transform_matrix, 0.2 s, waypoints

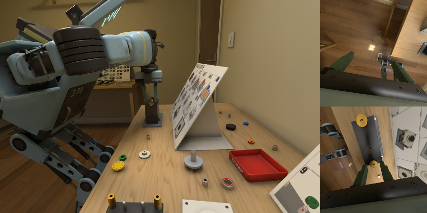R 485 -115 127, 0 0 -100, 100 -1 0, 36. L 448 363 248, 0 0 -100, 0 -100 0, 110. Base. Camera 570 -757 297, -6 95 -30, 100 5 -5
right matrix: 0.008 1.000 -0.001 0.485 1.000 -0.008 0.000 -0.115 0.000 -0.001 -1.000 0.127; gripper: 0.036
left matrix: 1.000 0.000 -0.001 0.448 0.000 -1.000 -0.001 0.363 -0.001 0.001 -1.000 0.248; gripper: 0.110
base: 0.000 0.000 0.000

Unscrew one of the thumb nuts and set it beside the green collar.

right matrix: 0.005 1.000 0.001 0.486 1.000 -0.005 0.003 -0.113 0.003 0.001 -1.000 0.113
